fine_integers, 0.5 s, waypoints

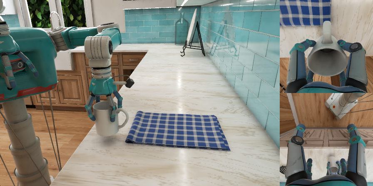R 419 1 233, 0 0 -100, 0 100 0, 126, tips 0 -73 123, 72 0 123, 0 72 123, -72 0 123. L 578 231 100, 2 -1 -100, 100 -1 2, 72, tips 0 45 123, 42 0 123, 0 -40 123, -42 0 123. Camera 1141 -23 401, -77 53 -36, 58 81 -3
41898,99,23264,6,-31392,8,12610,0,-7254,12323,7235,0,12329,0,7235,12329,-7235,0,12329,57755,23075,9953,22147,22025,99,7179,0,4529,12312,4245,0,12322,0,-3990,12273,-4217,0,12301

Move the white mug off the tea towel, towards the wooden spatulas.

41859,76,23284,8,-31402,0,12610,0,-7253,12323,7235,0,12329,0,7235,12329,-7235,0,12329,61527,14691,9238,22409,22115,-134,5695,0,3291,12147,1545,-200,11622,0,-1734,11643,-1717,-200,11701
